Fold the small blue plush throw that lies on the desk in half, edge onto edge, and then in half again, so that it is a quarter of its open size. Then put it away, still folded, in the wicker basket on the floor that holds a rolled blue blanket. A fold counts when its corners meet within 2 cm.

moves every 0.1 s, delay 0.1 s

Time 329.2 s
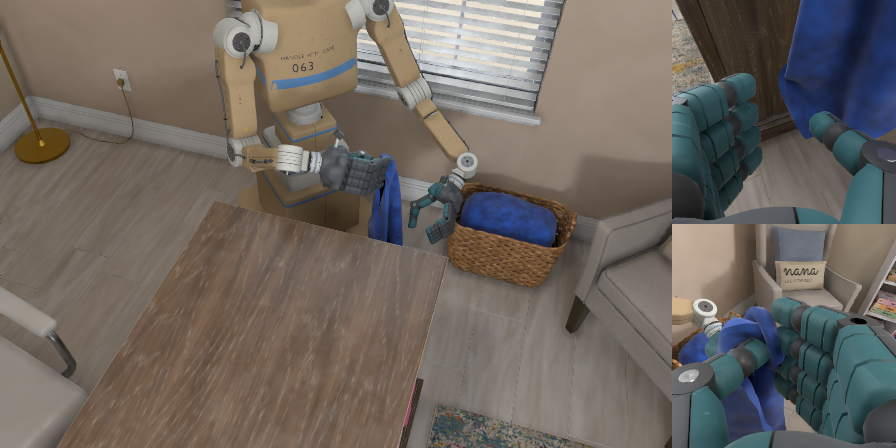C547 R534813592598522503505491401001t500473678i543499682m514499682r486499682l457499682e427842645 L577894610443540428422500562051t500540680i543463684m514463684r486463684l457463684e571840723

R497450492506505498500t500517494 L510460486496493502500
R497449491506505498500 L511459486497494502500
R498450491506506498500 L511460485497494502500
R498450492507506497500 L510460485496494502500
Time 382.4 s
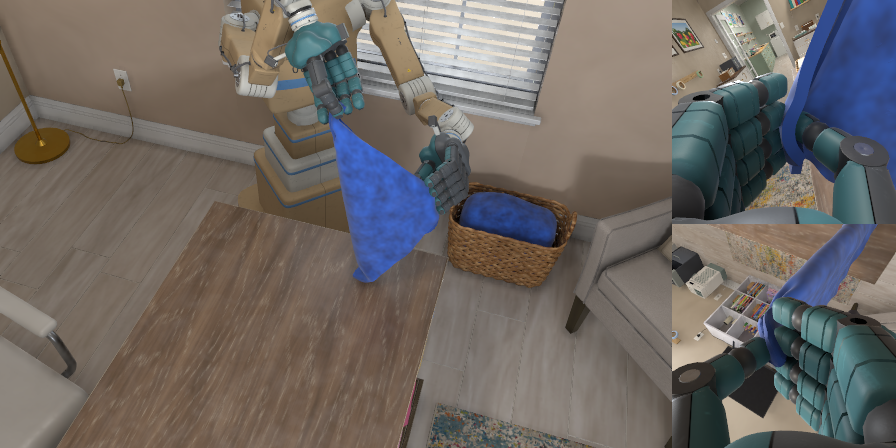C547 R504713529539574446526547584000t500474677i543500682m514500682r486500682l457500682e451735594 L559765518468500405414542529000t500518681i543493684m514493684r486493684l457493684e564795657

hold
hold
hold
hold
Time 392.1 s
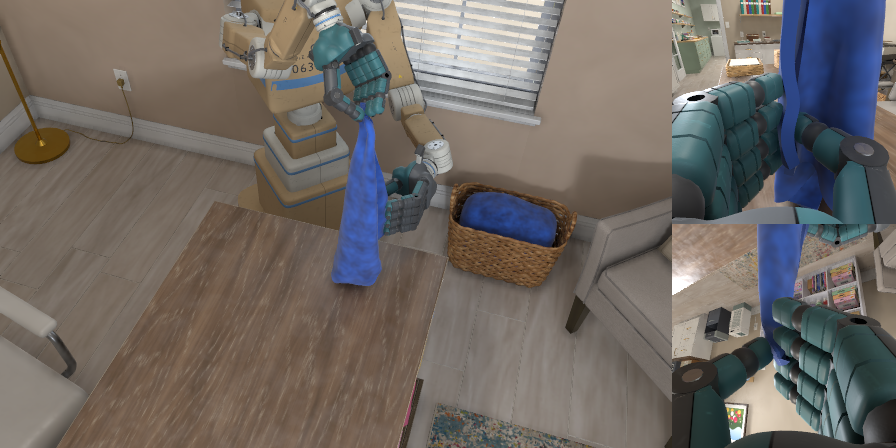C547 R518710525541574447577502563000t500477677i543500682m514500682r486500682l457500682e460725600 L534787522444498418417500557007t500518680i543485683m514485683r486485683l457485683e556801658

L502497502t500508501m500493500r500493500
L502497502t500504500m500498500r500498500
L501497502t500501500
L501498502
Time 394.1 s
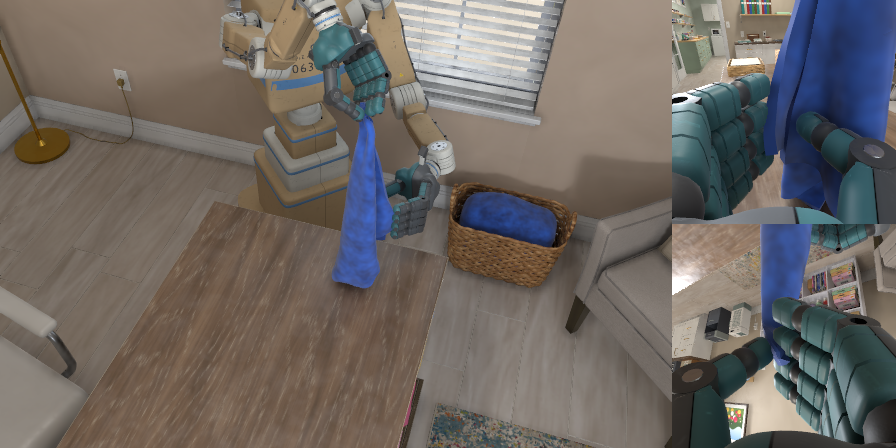C547 R518710525541574447577502563000t500477677i543500682m514500682r486500682l457500682e460725600 L535787521444498418417500556024t500527680i543477683m514477683r486477683l457477683e557800657

hold
L503498502
L507499501
L508499500
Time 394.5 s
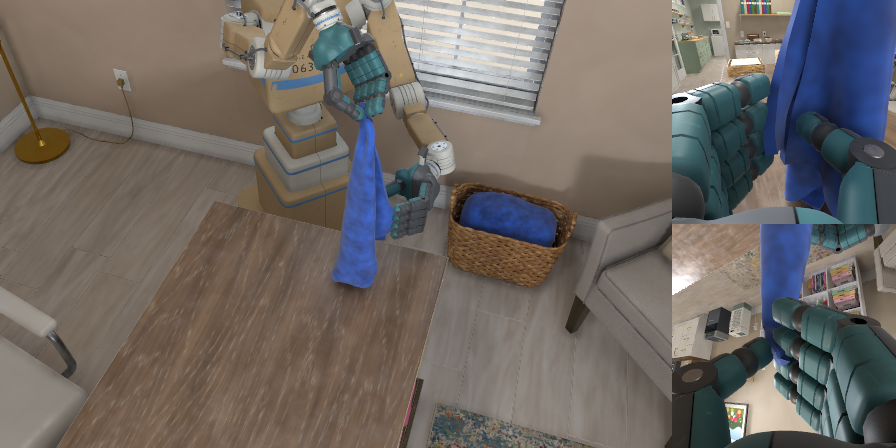C547 R518710525541574447577502563000t500477677i543500682m514500682r486500682l457500682e460725600 L536788520443498418418500557024t500527680i543477683m514477683r486477683l457477683e558798657

L507499501
L506498501
L505499501
L504499500
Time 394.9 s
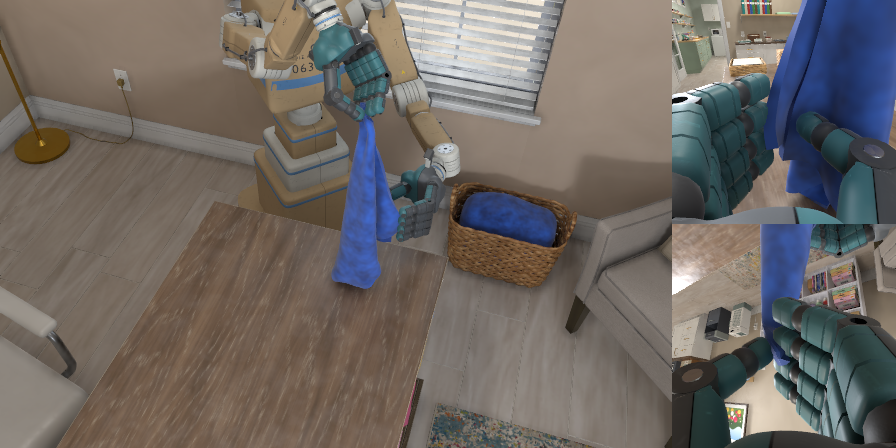C547 R518710525541574447577502563000t500477677i543500682m514500682r486500682l457500682e460725600 L539788519443498418418500557024t500527680i543477683m514477683r486477683l457477683e559794655

L505500499
L505500499
L505499500500500500500
L503497503
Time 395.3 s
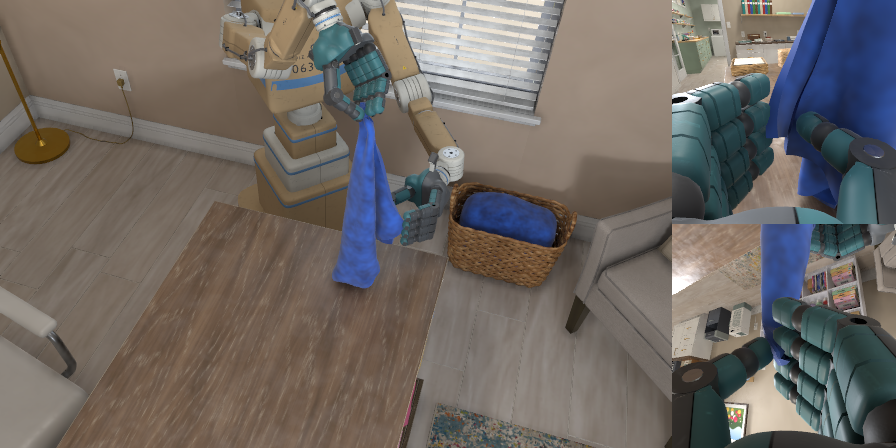C547 R518710525541574447577502563000t500477677i543500682m514500682r486500682l457500682e460725600 L542790516443497418418500557024t500527680i543477683m514477683r486477683l457477683e559786652

hold
hold
hold
hold
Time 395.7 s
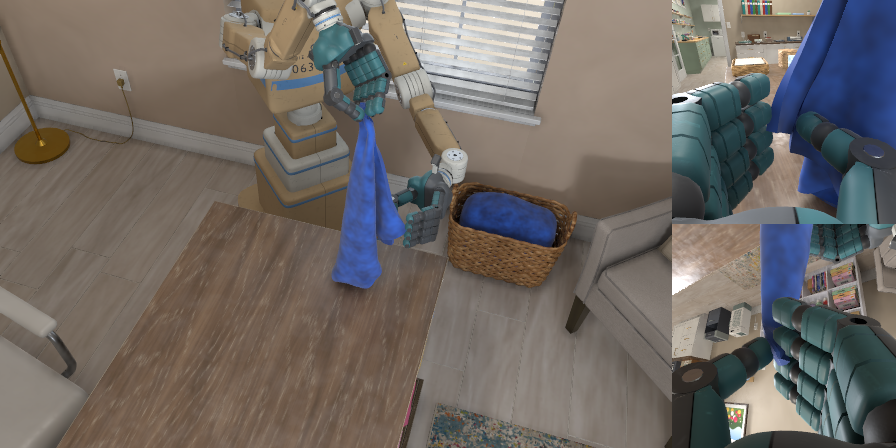C547 R518710525541574447577502563000t500477677i543500682m514500682r486500682l457500682e460725600 L543789515443497418418500557024t500527680i543477683m514477683r486477683l457477683e559784651

hold
L498497508
hold
L498497508
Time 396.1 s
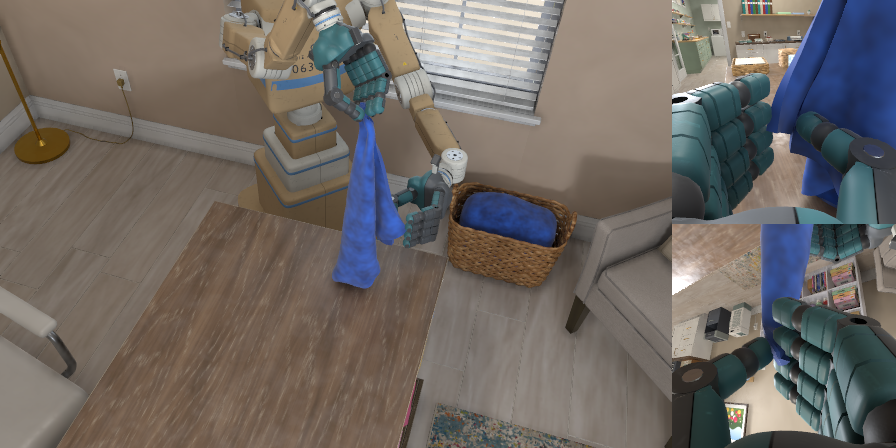C547 R518710525541574447577502563000t500477677i543500682m514500682r486500682l457500682e460725600 L543790515443498418418500557024t500527680i543477683m514477683r486477683l457477683e559785651

hold
hold
hold
L498497508
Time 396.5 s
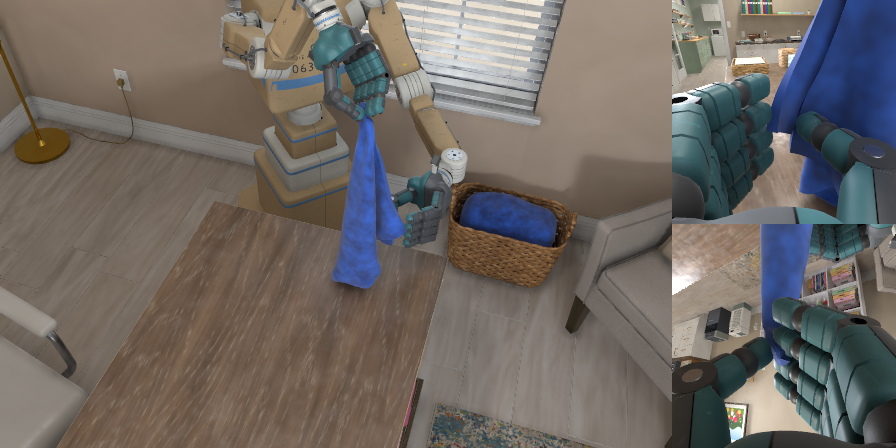C547 R518710525541574447577502563000t500477677i543500682m514500682r486500682l457500682e460725600 L543790515443498418418500557024t500527680i543477683m514477683r486477683l457477683e559785652

hold
hold
hold
hold
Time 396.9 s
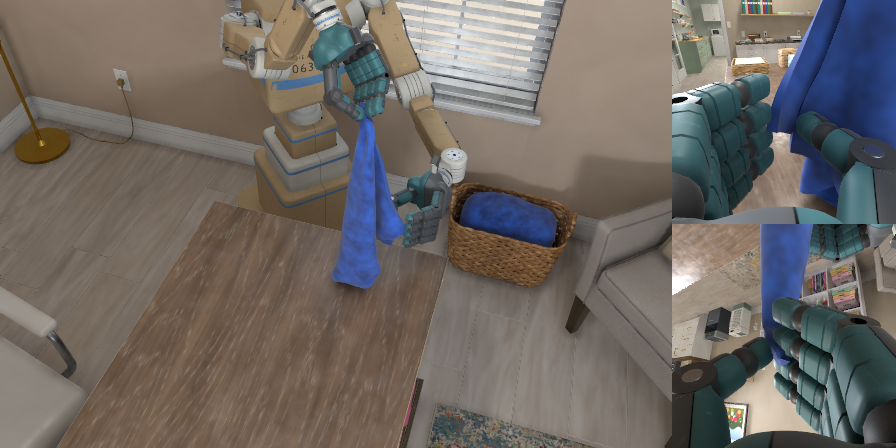C547 R518710525541574447577502563000t500477677i543500682m514500682r486500682l457500682e460725600 L542790516443498418418500557024t500527680i543477683m514477683r486477683l457477683e559786652

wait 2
R501498503499499501500 L502497512t500506500i500494500m500494500r500494500l500494500
R502498503498497502500 L506498517t500511500i500489500m500489500r500489500l500489500
R502498503498497502500 L509500521t500512500i500488500m500488500r500488500l500488500
R502498503498497502500 L509499521500500500500
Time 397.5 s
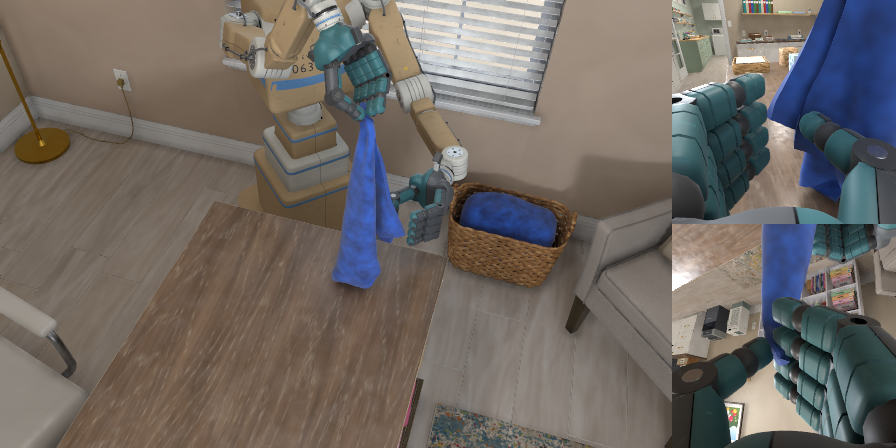C547 R519710525541574447575505566000t500477677i543500682m514500682r486500682l457500682e460725601 L545790520444498417417500556040t500534680i543468683m514468683r486468683l457468683e562794656

R501499502497496503500 L509500521
R501499502497495504500 L509500520
R501498502496494504500 L507502520
R501498502495492505500 L504502519
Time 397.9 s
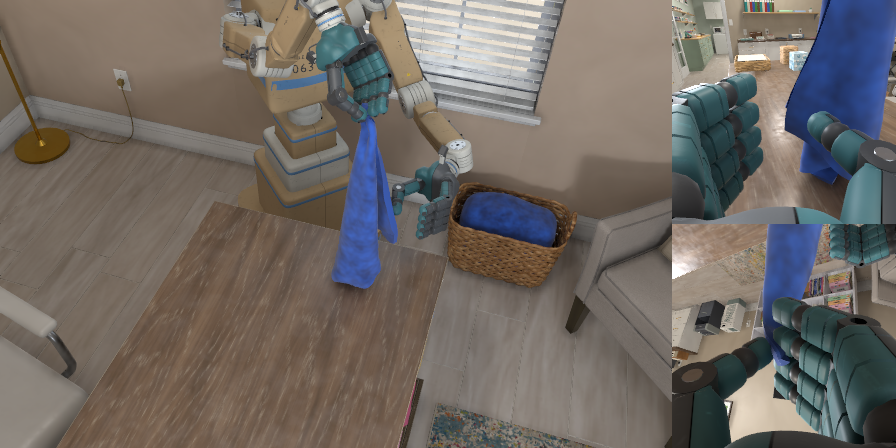C547 R520710525541574447569512571000t500477677i543500682m514500682r486500682l457500682e461725601 L550791527444498417417500556049t500539680i543464683m514464683r486464683l457464683e565803662

R501499502495491506500t500514495 L501502517
R501498502495491506500 L498502514
R500498503495492506500 L496502512
R500499503494492506500 L496503512
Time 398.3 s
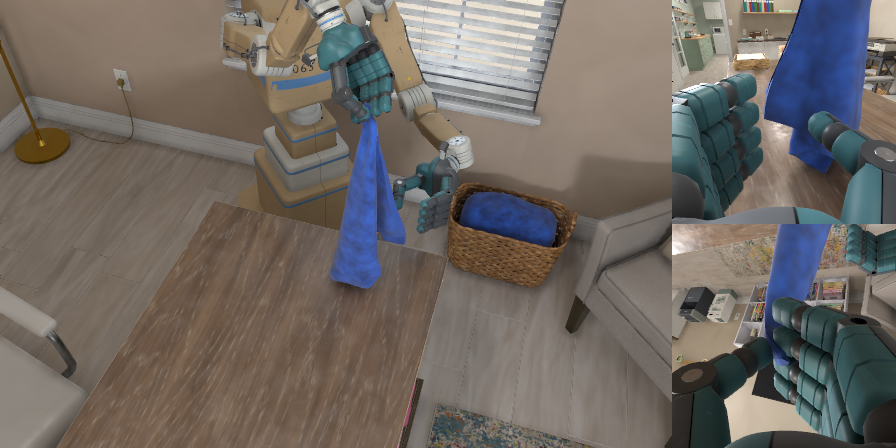C547 R520710524541575447558524578000t500477677i543500682m514500682r486500682l457500682e461724601 L550793533444498417417500556049t500539680i543464683m514464683r486464683l457464683e565810667

R500499502494491506500 L496502512499500501500
R501499502495491506500 L496503511
R500498502495491506500 L496503511
R500498503495491506500 L497502512
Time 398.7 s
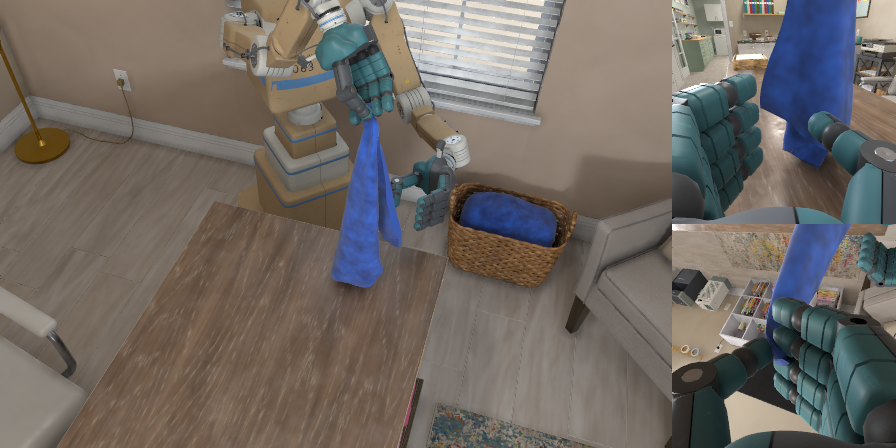C547 R521710524541574447544535583000t500477677i543500682m514500682r486500682l457500682e461724601 L549795537444497417417500556049t500539680i543464683m514464683r486464683l457464683e564815671

R500498502495492506500 L497502511
R500498502496493505500 L497501510
R500499503496494504500 L497501509
R500499503497495504500 L498500507
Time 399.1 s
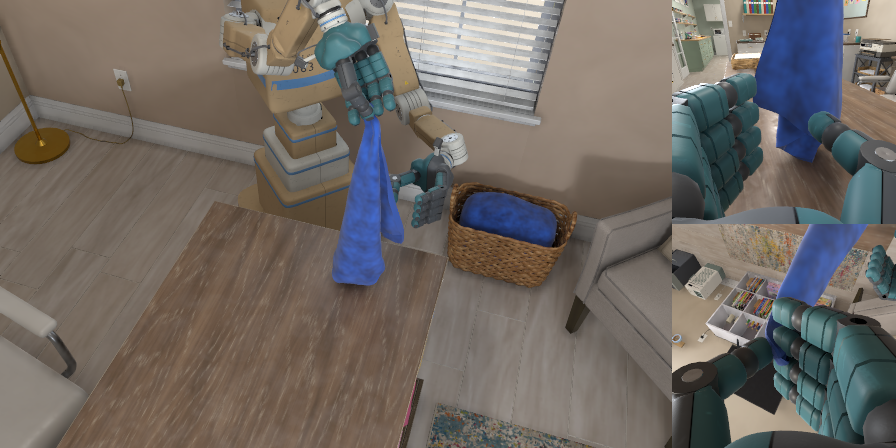C547 R521710524541574447531543585000t500477677i543500682m514500682r486500682l457500682e461724601 L548797541444497417417500556049t500539680i543464683m514464683r486464683l457464683e563819674

L499500504
hold
L499498502
hold
